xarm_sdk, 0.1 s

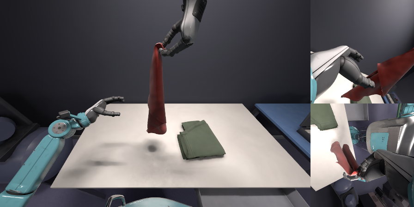R 452 -28 1492, 42 64 -64, -78 -12 -62, 0, tips 12 40 124, 21 53 125, 4 55 125. L 447 165 1252, 6 -100 0, -100 -6 1, 82, tips 15 2 125, 21 -95 126, 4 -96 125. Base. Head 0 42. Camera 103 0 1579, 74 0 -67, 0 -100 0
right.set_servo_cartesian([452.0, -28.4, 1491.6, -136.1, 26.6, -58.2])
right.set_gripper_position(0)
right.move_thumb(11.6, 39.9, 123.9)
right.move_index(21.3, 52.7, 125.0)
right.move_middle(3.9, 55.4, 125.3)
left.set_servo_cartesian([447.1, 165.1, 1252.1, 108.2, -89.6, -14.9])
left.set_gripper_position(726)
left.move_thumb(14.7, 1.6, 124.7)
left.move_index(21.2, -95.0, 125.6)
left.move_middle(4.1, -95.6, 125.4)
base.move(0.0, 0.0, 0.0)
head.move(0.1, 42.1)

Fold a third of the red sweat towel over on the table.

right.set_servo_cartesian([450.3, -29.0, 1488.6, -135.5, 25.6, -52.9])
right.move_thumb(17.1, 59.1, 116.1)
right.move_index(20.3, 41.8, 120.3)
right.move_middle(4.9, 48.1, 122.1)
left.set_servo_cartesian([450.2, 164.0, 1253.1, 108.1, -89.6, -17.8])
left.set_gripper_position(692)
left.move_thumb(14.7, -1.4, 124.7)
left.move_index(21.2, -93.0, 125.6)
left.move_middle(4.1, -93.6, 125.4)
